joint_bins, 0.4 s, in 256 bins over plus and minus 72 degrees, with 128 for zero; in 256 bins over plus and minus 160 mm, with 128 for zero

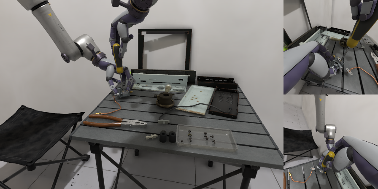R joints -2 71 87 -122 -27 55, 568 27 183, -8 13 -99, 27 96 10, 15, tips 15 36 136, 24 70 138, 6 64 137, -11 28 71. L joints 17 95 62 -112 -35 83, 602 62 23, -30 -55 -78, -88 48 0, 30, tips 17 -29 136, 24 -73 137, 5 -78 137, -11 -28 70. Camera 145 -487 320, 66 63 -40, 69 -72 -1

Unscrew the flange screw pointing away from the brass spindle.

128 128 127 126 127 129 1 127 127 128 128 128 128 129 130 129 128 128 128 128 128 128 128 128 128 37 127 130 129 128 128 128 128 127 129 128 128 128
